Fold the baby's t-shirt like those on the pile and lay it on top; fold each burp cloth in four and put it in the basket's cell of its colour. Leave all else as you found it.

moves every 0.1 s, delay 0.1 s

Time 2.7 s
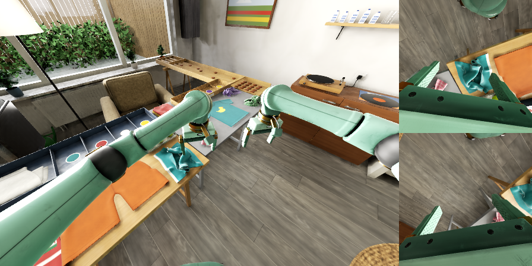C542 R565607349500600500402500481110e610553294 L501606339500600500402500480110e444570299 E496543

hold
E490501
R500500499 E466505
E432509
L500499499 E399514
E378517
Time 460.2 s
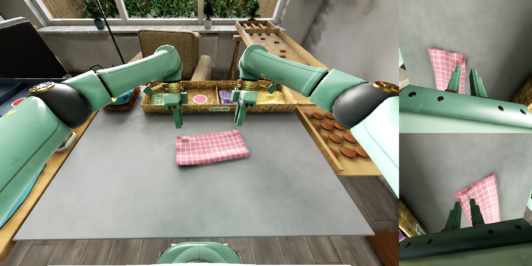C551 R540598341491591459505459409020e584544301 L482596336509591459504541591020e430545304 E500552

hold
R499495499502503499505 L498496500502500500505
R497490499504507497500 L495492501504500500506
R494484499505511496500 L491487501506499500500
R492482498506513495500 L488484502507499500504
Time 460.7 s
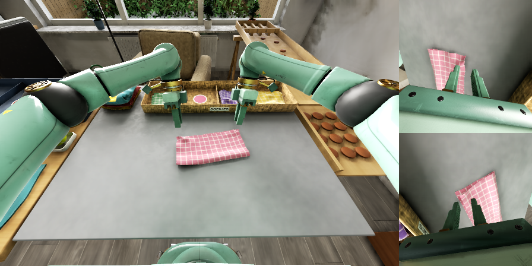C552 R539596341491592462500462408025e585542301 L481595337509592461504539592026e428545304 E500552

R491482497507514494500 L488483502507498500500
R490483497507514494505 L488485502508498500504
R489487496507514495500 L487486502508499500500
R488492495507514495500 L486488502507499500503
R486495495506515495500 L485490500506499500500
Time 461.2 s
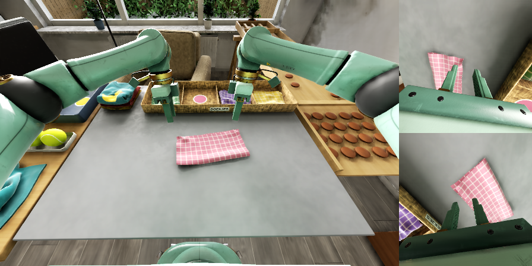C551 R535588340493597475473474407030e588535300 L475587338510596474501526597034e418540302 E500552

R484498494504515496504 L483491499506499499503
R481500492502516497500 L482491497505499498500
R480500491502516497500 L482491495504499498503
R478499490502516497500 L482492492503500499500
R476499490503516497504 L482493491503500499503
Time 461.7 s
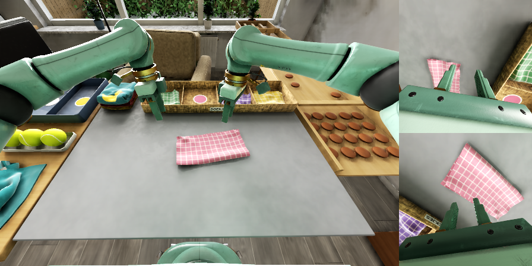C552 R526587336495599484446484417034e586531301 L466583337512598484500516599043e407539298 E500552

R475500489503516497500 L483494489503500499500
R474499488502516497500 L483494488503499499500
R474500487502516497500 L484494487503499499500e480503486
R473499487503516497504 L484495486503500499504
R473500487503516497500 L485496485502500499500
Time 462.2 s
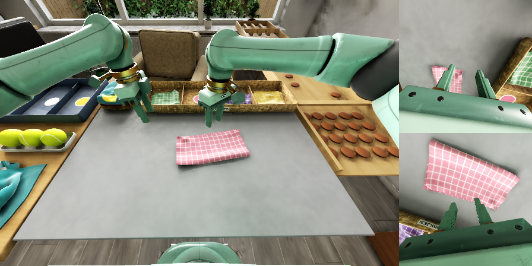C552 R513587331497599490424491436038e578526302 L457580332514599491499510600046e395539291 E500552

R474500487502516498500 L485496486502500499500
R474501487502516498500 L485496486502500499500
R474501487503516497504 L485497485502500499504
R475504486503516497500 L485498484502499499500
R475509486503516498500 L485498484502499499500
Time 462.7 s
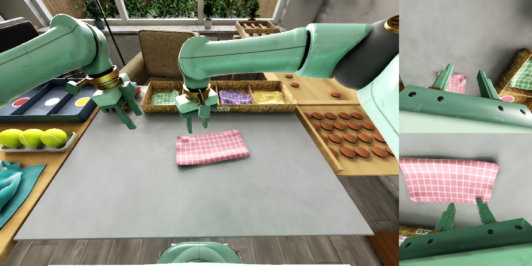C552 R499588324500600495408498460046e565521303 L449578325516599495499505600054e386540283 E500552

R475514486503516498500 L486498484502500499500
R476517486503516497500 L486499485502500499503
R481515488503513498500 L488500488
R486510491502509499505 L492499491501500500500
R493505495
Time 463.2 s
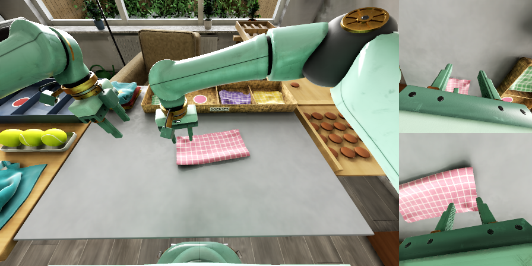C551 R487595317505600499401505488046e552520302 L442578317518598499498501600057e378540274 E500552

R498501498501501500497
hold
R501499500500500500500
hold
hold
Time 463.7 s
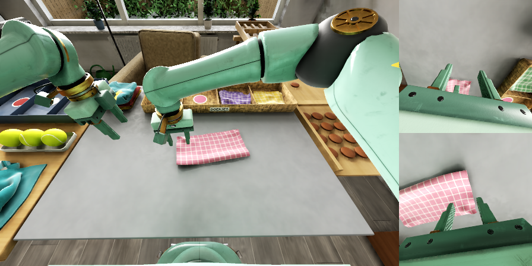C551 R485596316505600500400505492048e549520302 L441578316518598500499501600057e377540272 E500552

hold
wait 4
R500504500
R500510500
R500515500500499500500
R500518500
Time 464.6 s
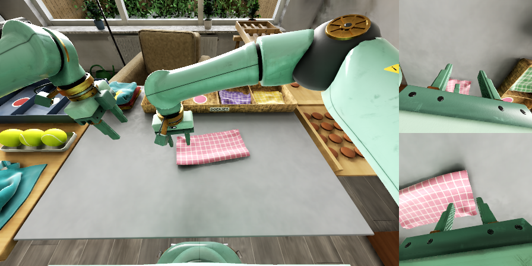C551 R485599316505600500401505491048e549521302 L441578316518598500499501600057e377540272 E500552

R500519500
R501519500500499500500
R501516500
R500511500500499500495
R501505499
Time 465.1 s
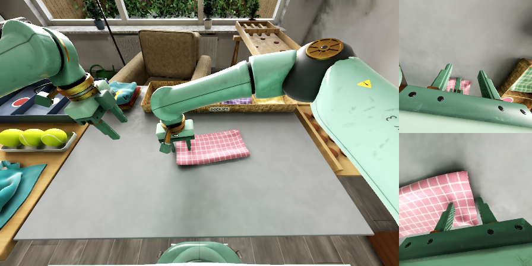C552 R485608317505600500401505490048e548528303 L441578316518598500499501600057e377540272 E500552

R502503499500500500489
hold
R504502500500500499494
R505502500
R505502500500500498490 L501499500
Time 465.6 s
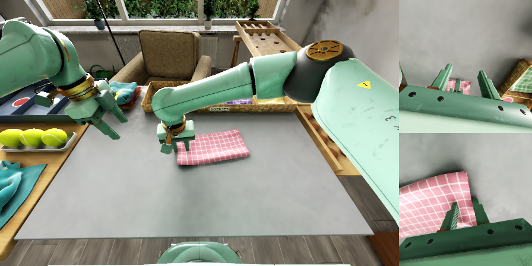C551 R486609317504600500401504489031e549528304 L441578316518598500499501600057e377540273 E500552

R505502500500500498490
R504502500500500498495
R505502500
R505502500500500499491
R505502500500500499500
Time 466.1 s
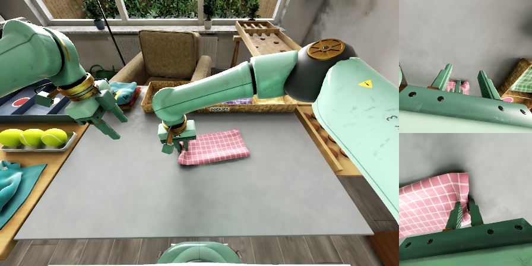C551 R487608317506600500401506489009e549528304 L441578316518598500499501600057e377540273 E500552

R503502500500500499497
R503502500
R503502499500500499500
R504502499
hold
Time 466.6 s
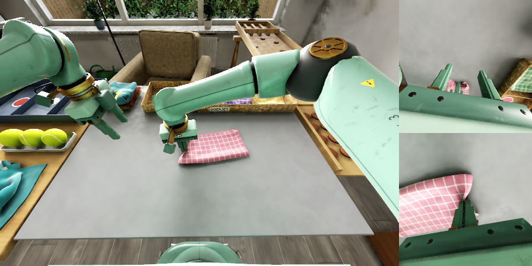C551 R488609317507600500401507489003e550527304 L441578316518598500499501600057e377540273 E500552

R502502500
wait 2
R502496500500500501500
R503490500500500503500
R504484500500500504500
R506480500500500504500
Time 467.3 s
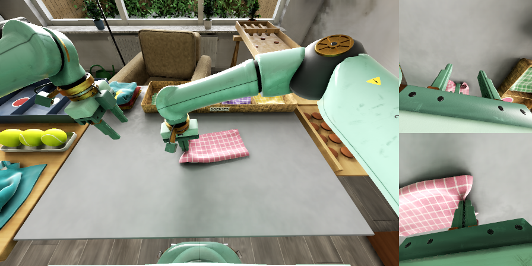C552 R489607317505600500401505489002e552526304 L441578316518598500499501600057e377540273 E500552

R510477501499500507500
R514475502499500511500
R519474502500499512500
R522475502500499512500
R522479502500499512500
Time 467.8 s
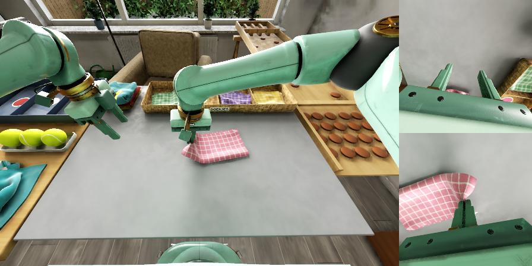C552 R495595318491600500401491489002e568521303 L441578316518598500499501600057e377540273 E500552

R521484502500499512500
R521487502500499512500
R522488502499499512500
R522491502499499512500
R521493502500499511500
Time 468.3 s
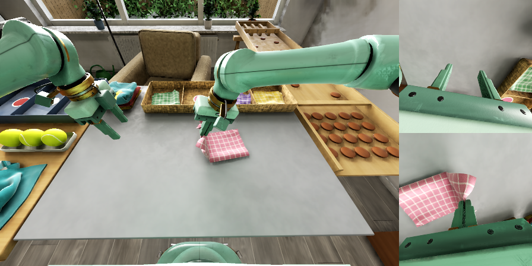C551 R506587319469595500406469487002e591524298 L441578316518598500499501600057e377540273 E500552

R514497501
R505498500500500502500
hold
hold
hold
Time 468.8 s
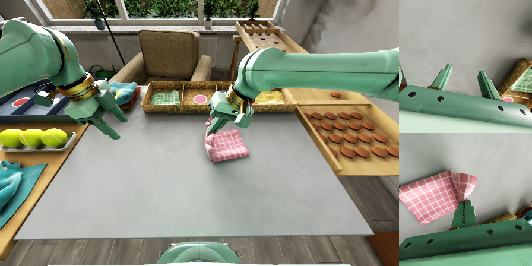C552 R512585320459591500410460486002e601528294 L441578316518598500499501600057e377540273 E500552

hold
hold
hold
R508501501498500506500
R517502502496499511500
R523503502496499514500
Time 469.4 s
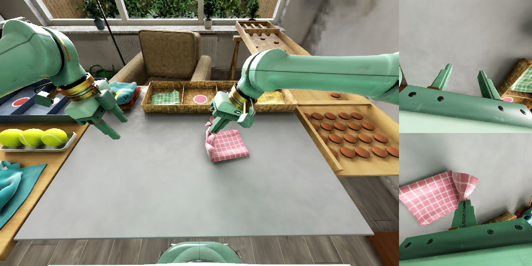C551 R515585320455589498412455487002e603529293 L441578316518598500499501600057e377540273 E500552

R523504502496499514500
R522506502496498513500
R522509502496498513500
R523512503496499515500
R524515504497499517500
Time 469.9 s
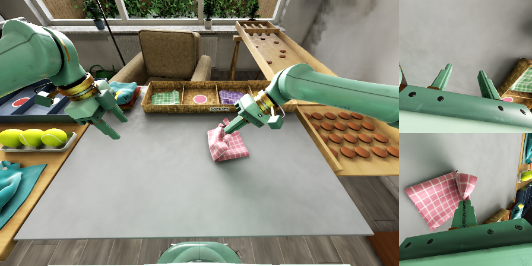C552 R526589321435575491426434489002e616541282 L441578316518598500499501600057e377540273 E500552

R523517504497499518500
R520519503497500517500
R516518502498500515500
R511516501499500511500
R506509500499500506500
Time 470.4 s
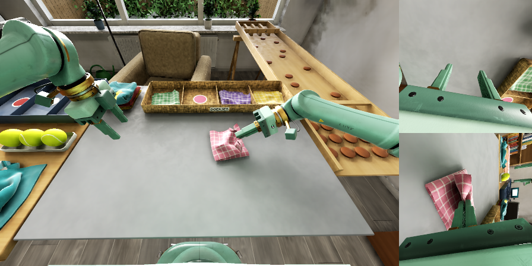C551 R536598323416552487448415492002e622554273 L441578316518598500499501600057e377540273 E500552

R502503500
hold
hold
R501503499501500494500
R503505499502500490511
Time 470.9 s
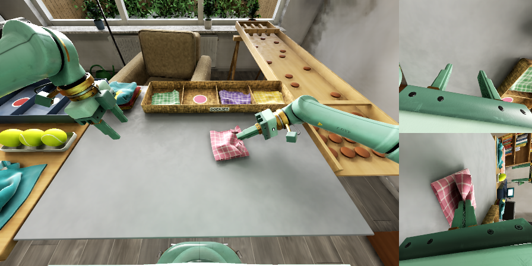C551 R537600323415550487450414492002e623557271 L441578316518598500499501600057e377540273 E500552

R501501499502500492500
R499496499501500497516
R497494499500500499500
R497494499500500500512
R497494499
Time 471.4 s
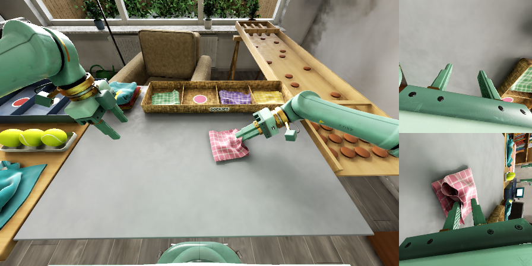C551 R537600323420558488442419491036e623554272 L441578316518598500499501600057e377540273 E500552

R498494499
R499496499
R500498500
R505500501
R511501501
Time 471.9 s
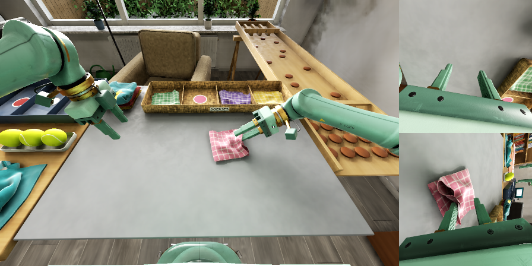C551 R537598323419558488443419491036e623553273 L441578316518598500499501600057e377540273 E500552

R516501502
R518499502
R519497502
R518495502e505493496
R511496502
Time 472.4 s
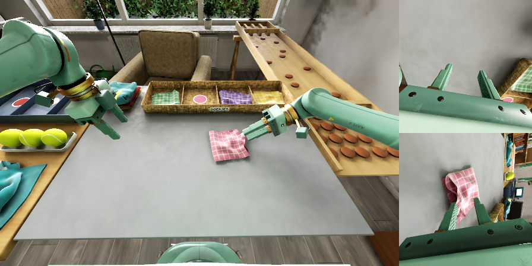C551 R545598324419558488443418491036e625553270 L441578316518598500499501600057e377540273 E500552

hold
R500499500
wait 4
R500499500
hold
hold
hold
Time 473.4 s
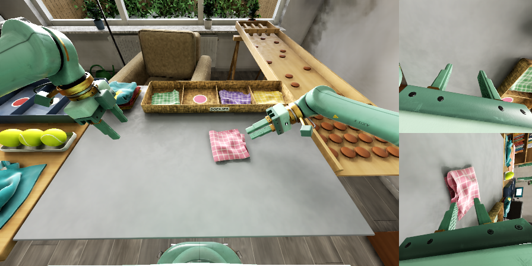C551 R547597325419558488443419491036e626551269 L441578316518598500499501600057e377540273 E500552

R501497499502498498500 L506499499
R502494498506497496505 L512500498
R503491497509495494500 L519500497
R504490496511494493500 L523500497
R504489496512493493500 L525501497
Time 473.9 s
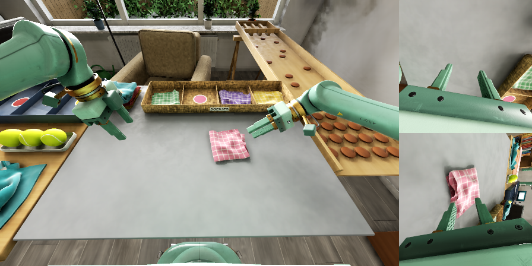C551 R548594324424564489438424480041e626549269 L447578315518598500498501600057e379540275 E500552

R504490496512492492500 L526502497
R503490497512492492500 L526502497
R502492497512493493506 L525502497
R502493496513493493500 L525502497
R502495496512493492500 L525502497
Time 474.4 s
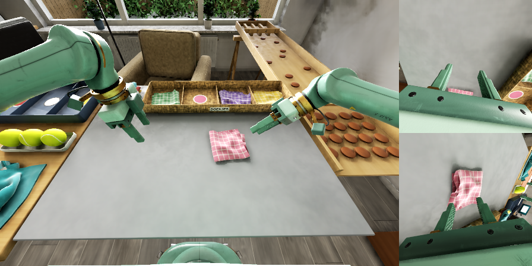C552 R550589323435575495433439456047e628545267 L460579314517598500498501600057e386540284 E500552

R501497496510491493500 L525502497
R500499495508488494500 L525503497
R500499494507487494500 L526503497
R500499494507487494505 L526504497
R499499495507487494500 L525503497
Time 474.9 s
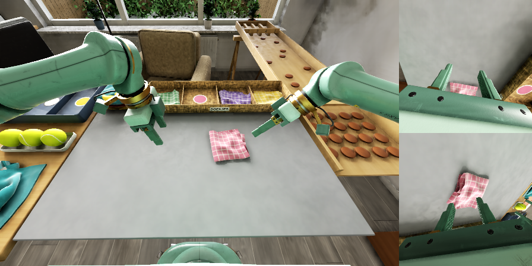C552 R550588321445583497438456435047e628543267 L473581313517598500498501600057e395540291 E500552

R497499495507487494500 L525503497
R496499495507487494500 L525504497
R497500495507487493500 L525504497
R497500494507487494500 L525504497501499499500
R496500494507486494503 L526504497501498499500
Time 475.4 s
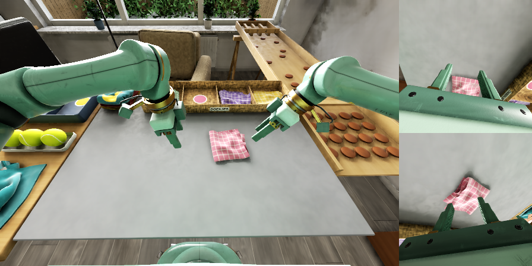C552 R549588318455589496451472417052e626542270 L486583312517598500498501600057e406540298 E500552

R496499495507487494500 L526505497501498500500
R495499495507487494500 L525505496501498500500e523505508
R496500494506487494500 L525506496502497499500
R495500494506487493503 L524506496
R495500495507487493500 L524507497501498500500
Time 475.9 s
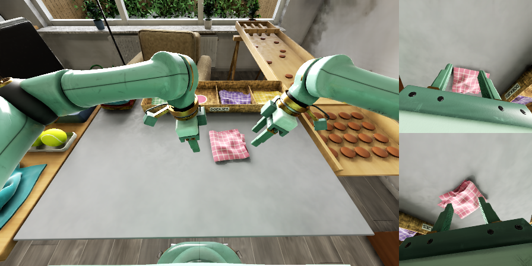C551 R547588316466594498471487405058e624542274 L500586310518598503494499600057e418542302 E500552

R495501495506486494500 L523508497501498500500
R495504494505486495500 L524508497502497500500
R493507494505486495503e493499508 L523508497
R492510494505486494500 L524508496501498500500
R492511494505486494500 L523509497501498500500
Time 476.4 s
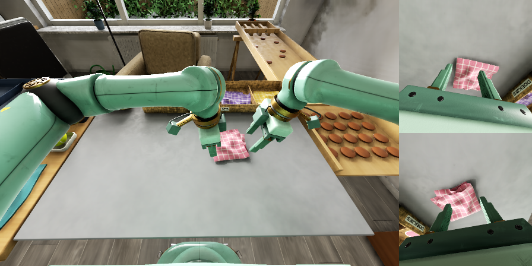C551 R543591314476597501495500400061e620541278 L512591309517598505490497599057e430543305 E500552

R494509495504489496500 L518507498501498499500
R495506496503493497500 L512504498501498499500
R497503498502496499500 L506502498
L502500499
R500499500500500500500
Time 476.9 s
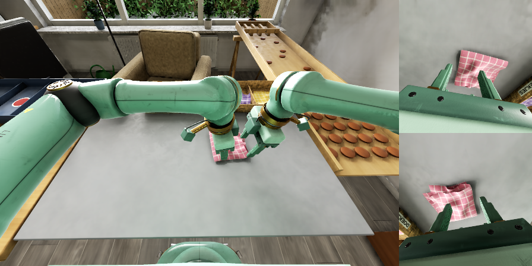C551 R541594312482598503510505401061e617543281 L519594308517598507487496599057e438545305 E500552

R500499499
hold
R500500499 L500500499
R500503500 L500503499
R499507500 L499507500
R499512500 L499512500
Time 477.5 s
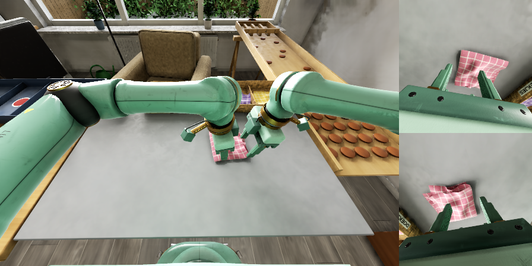C551 R541595312482598503510505401061e617543281 L519594308518598507487496599057e438545305 E500552

R499515500 L499516500
R499517500 L499517500
R499517500 L498516500e498516498
R498516500 L498516500
R498515500 L498516500
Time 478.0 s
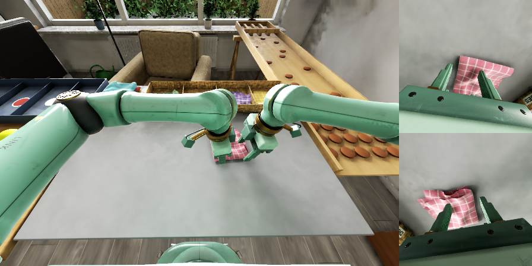C551 R540603312482598503510505401061e616547281 L519602308517598507487496599057e437551304 E500552

R499512500 L499513501
R500509499500500500493 L499509500500500500493
R500504500 L500504500
R500502501500500500492 L499501500501500500493
R500502502 L499501501
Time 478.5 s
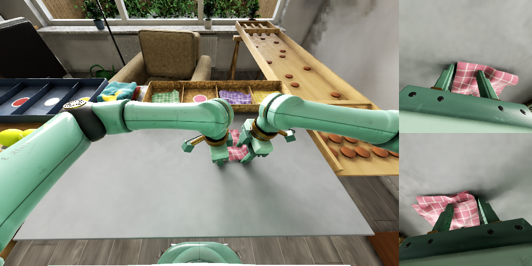C551 R540608312482598503510505401054e616551281 L518607308518598507487496599050e437556303 E500552

R500502502501500500490 L499501502500500500490
R500502502501500500490 L499501502500500500490
R500502501500500500491 L500501502500500500493
R500502502
R500502502500500500493 L500501502500500501490
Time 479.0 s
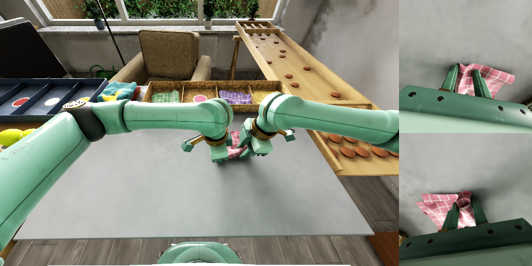C551 R540608314482598504510506401028e616551282 L518607309518598508488495599028e437556303 E500552

R500502502 L499501502
R500502501500500500490 L499501502500500500494
R500502502500500500490 L499501502
R500503502500500500496 L499501502500500500494
hold
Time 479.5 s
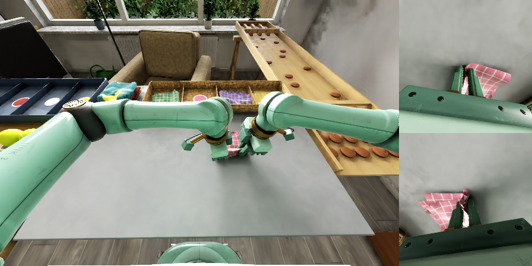C551 R540608315482598505510507401012e616551282 L518607310518598508488494599013e437556303 E500552

R500503501 L500501502501500500495
R500503502500500499495 L500501502
R500503503 L500501502
hold
hold
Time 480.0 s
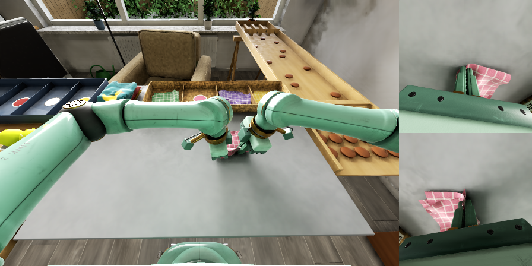C551 R539608316482598505510507401004e615551282 L518607311518598508488494599002e437556304 E500552

hold
R501501500 L500499501
R501499501 L499497501
R500495501498500500500 L500493501498500500500
R500490502496499500500 L500489502496500500500
R499486503495499500500 L499486504496500500500
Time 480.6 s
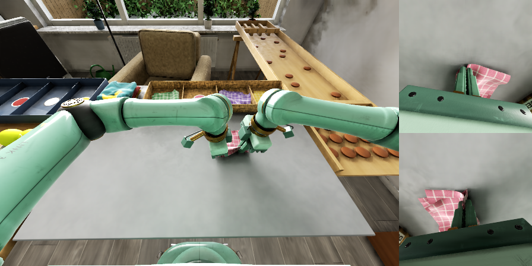C551 R539606316482598503510505401003e615550282 L518606311518598507488496599002e437555303 E500552

R499484505496499499500 L498484507496500499500
R497481508500500499500 L497481509500500500500
R495477511504502500500 L495477512504501500500
R493473513507503501500 L493473514506501501500
R492471515507504501500 L491471517507501501500
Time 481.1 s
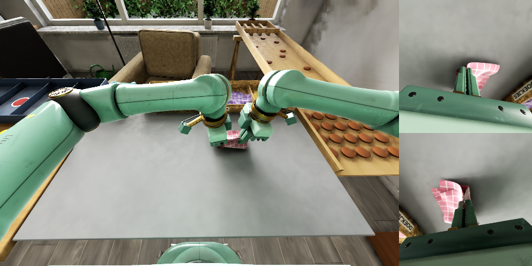C552 R538596320482598503509505401003e612545285 L516596316518598507488495599002e436549305 E500552

R490471516507504501500 L491472518507501501500
R489472516507503501500 L490473517507501501500
R489474516506503500500 L490474517506501501500
R490476516506503500500 L490476518506501500500
R489478517506503500500 L489478519506501500500
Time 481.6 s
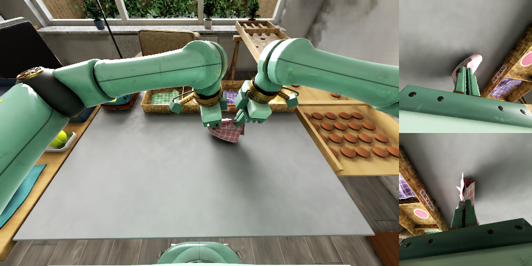C551 R533582329482597515503516401003e609537289 L511582326517597518490484598002e432539305 E500552

R489479518506503501500 L488479519506501500500
R488479518506503501500 L487478519505500500500
R487480518506502500500 L487479519505500500500
R486480519506502500500 L486481520506501501500e492497498
R485482520506503500500 L485482521506501501500
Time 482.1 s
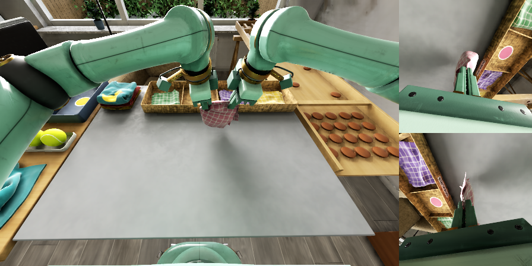C552 R527572338483595526499526403003e602532293 L505571336517595527491475596002e428533304 E500552

R485483520506503501500 L485484521506500500500
R485485518505503501500 L485485520506500500500
R490490512504502500500 L490490513
R496495504
hold
